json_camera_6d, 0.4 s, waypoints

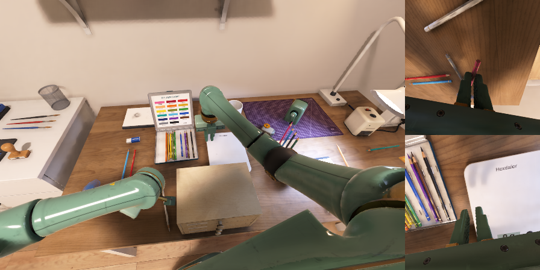R 28 12 699, 0 64 77, 99 -11 9, 12. L -222 216 544, -42 45 78, -35 71 -60, 6. Base. Head -22 50. Camera 625, 0 -64 -77
{"right": {"position": [0.028, 0.012, 0.699], "rotation": [-0.141, -0.760, 0.634, 0.990, -0.109, 0.089], "gripper": 0.012}, "left": {"position": [-0.222, 0.216, 0.544], "rotation": [0.833, 0.534, 0.143, -0.354, 0.714, -0.605], "gripper": 0.006}, "base": [0.000, 0.000, 0.000], "head": [-0.387, 0.873]}

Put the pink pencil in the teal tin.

{"right": {"position": [0.028, 0.012, 0.699], "rotation": [-0.141, -0.760, 0.635, 0.990, -0.109, 0.089], "gripper": 0.012}, "left": {"position": [-0.216, 0.127, 0.587], "rotation": [0.553, 0.827, -0.104, -0.784, 0.474, -0.400], "gripper": 0.000}, "base": [0.000, 0.000, 0.000], "head": [-0.387, 0.873]}
